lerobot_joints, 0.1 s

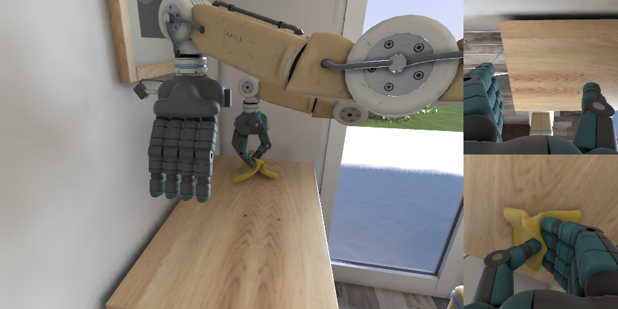R joints 47 34 51 27 -104 -32, 624 -467 1029, -4 -2 -100, 91 41 -5, 0, tips 0 -12 176, 43 13 182, 14 13 182, -14 13 182, -43 13 182. L joints 84 -2 30 15 -108 115, 681 -7 1196, 0 0 -100, 0 -100 0, 156, tips 0 97 180, 43 -93 183, 14 -93 183, -14 -93 183, -43 -93 183. Torso joints 674. Camera 506 472 1423, 19 -91 -38, -98 -20 0
{"right_j1.pos": 47.3, "right_j2.pos": 34.3, "right_j3.pos": 51.4, "right_j4.pos": 27.3, "right_j5.pos": -104.3, "right_j6.pos": -32.0, "right_grip.pos": 0, "right_thumb_x.pos": 0.0, "right_thumb_y.pos": -12.0, "right_thumb_z.pos": 176.2, "right_index_x.pos": 42.7, "right_index_y.pos": 12.8, "right_index_z.pos": 181.9, "right_middle_x.pos": 14.2, "right_middle_y.pos": 12.8, "right_middle_z.pos": 181.9, "right_ring_x.pos": -14.2, "right_ring_y.pos": 12.8, "right_ring_z.pos": 181.9, "right_little_x.pos": -42.7, "right_little_y.pos": 12.8, "right_little_z.pos": 181.9, "left_j1.pos": 84.1, "left_j2.pos": -2.5, "left_j3.pos": 29.9, "left_j4.pos": 14.7, "left_j5.pos": -107.6, "left_j6.pos": 114.9, "left_grip.pos": 100, "left_thumb_x.pos": 0.0, "left_thumb_y.pos": 96.6, "left_thumb_z.pos": 180.2, "left_index_x.pos": 42.7, "left_index_y.pos": -93.4, "left_index_z.pos": 183.4, "left_middle_x.pos": 14.2, "left_middle_y.pos": -93.4, "left_middle_z.pos": 183.4, "left_ring_x.pos": -14.2, "left_ring_y.pos": -93.4, "left_ring_z.pos": 183.4, "left_little_x.pos": -42.7, "left_little_y.pos": -93.4, "left_little_z.pos": 183.4, "t1.pos": 674.4}

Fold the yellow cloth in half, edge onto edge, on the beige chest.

{"right_j1.pos": 53.4, "right_j2.pos": 32.8, "right_j3.pos": 45.5, "right_j4.pos": 19.1, "right_j5.pos": -107.6, "right_j6.pos": -44.7, "right_grip.pos": 0, "right_thumb_x.pos": 0.0, "right_thumb_y.pos": -0.3, "right_thumb_z.pos": 170.9, "right_index_x.pos": 42.7, "right_index_y.pos": 7.6, "right_index_z.pos": 179.9, "right_middle_x.pos": 14.2, "right_middle_y.pos": 7.7, "right_middle_z.pos": 179.9, "right_ring_x.pos": -14.2, "right_ring_y.pos": 7.7, "right_ring_z.pos": 179.9, "right_little_x.pos": -42.7, "right_little_y.pos": 7.6, "right_little_z.pos": 179.9, "left_j1.pos": 84.1, "left_j2.pos": -2.5, "left_j3.pos": 29.9, "left_j4.pos": 14.8, "left_j5.pos": -107.6, "left_j6.pos": 114.9, "left_grip.pos": 100, "left_thumb_x.pos": 0.0, "left_thumb_y.pos": 96.6, "left_thumb_z.pos": 180.2, "left_index_x.pos": 42.7, "left_index_y.pos": -93.4, "left_index_z.pos": 183.4, "left_middle_x.pos": 14.2, "left_middle_y.pos": -93.4, "left_middle_z.pos": 183.4, "left_ring_x.pos": -14.2, "left_ring_y.pos": -93.4, "left_ring_z.pos": 183.4, "left_little_x.pos": -42.7, "left_little_y.pos": -93.4, "left_little_z.pos": 183.4, "t1.pos": 674.4}
